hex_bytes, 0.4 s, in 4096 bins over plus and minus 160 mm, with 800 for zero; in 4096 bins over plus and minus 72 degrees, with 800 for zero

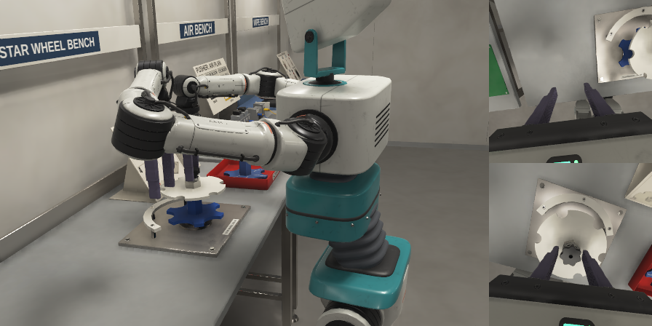R -170 454 1329, 1 100 0, 13 0 99, 57. L -203 382 1025, 0 100 0, 28 0 96, 66. Base. Camera 629, -1 31 95, 100 3 0

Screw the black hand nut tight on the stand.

8007FF8007FB803818BF18008008008008008007CC800800800
